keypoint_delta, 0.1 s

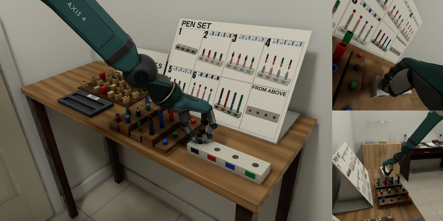R 56 412 596, 10 99 -6, 96 -8 26, 2, tips 16 37 124, 21 51 124, 4 57 126. Camera 1257, -3 48 87, 100 7 0

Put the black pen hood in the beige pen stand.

R500504500504500501496500499t501510497i500498499m501490495
